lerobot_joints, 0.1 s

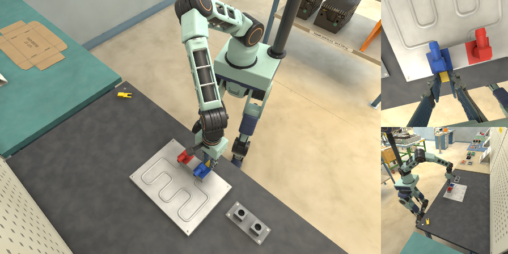R joints 27 51 53 97 134 -59 58, 539 82 63, -2 0 -100, -27 -96 0, 21. Torso joints 405. Base. Camera 980 229 955, -51 -26 -82, -46 89 0
{"j1.pos": 27.4, "j2.pos": 51.0, "j3.pos": 53.2, "j4.pos": 96.5, "j5.pos": 133.8, "j6.pos": -58.5, "j7.pos": 57.8, "grip.pos": 15, "t1.pos": 405.1, "forward.pos": 0.0, "left.pos": 0.0, "turn_left.pos": 0.0}

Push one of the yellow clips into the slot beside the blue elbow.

{"j1.pos": 27.5, "j2.pos": 51.0, "j3.pos": 53.2, "j4.pos": 96.4, "j5.pos": 133.6, "j6.pos": -58.3, "j7.pos": 57.8, "grip.pos": 0, "t1.pos": 405.1, "forward.pos": 0.0, "left.pos": -0.2, "turn_left.pos": 0.0}
